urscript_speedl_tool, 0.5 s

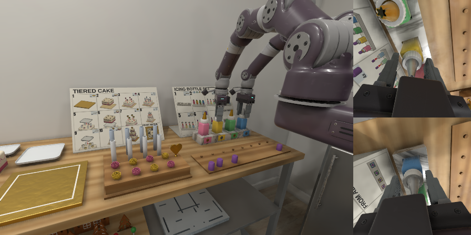R 399 250 933, 1 100 -1, 38 -1 -92, 53. L 235 249 856, 0 100 0, -8 0 -100, 52. Base. Camera 376, 1 29 96, 100 -3 0

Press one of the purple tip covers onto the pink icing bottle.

speedl(in_tool([0.001, 0.001, -0.091, 0.00, 0.00, -0.14]), a=5) # right
rq_move(111) # right
speedl(in_tool([-0.001, 0.038, -0.111, 0.00, 0.00, -0.55]), a=5) # left
rq_move(113) # left
set_base([0.000, 0.000, 0.000])
